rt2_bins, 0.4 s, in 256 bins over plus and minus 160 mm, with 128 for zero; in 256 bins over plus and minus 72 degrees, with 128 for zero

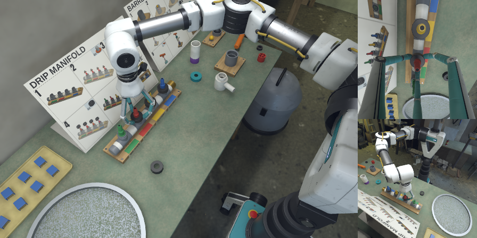R 624 23 78, 0 0 -100, -90 43 0, 36, tips 0 -24 199, 21 12 199, -21 13 199. Base. Camera 223 403 827, 29 -49 -82, -85 -52 1

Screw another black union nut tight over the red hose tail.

0 129 128 129 128 128 39 224 128 128 128 128 128 128 128 128 128 128 128 128
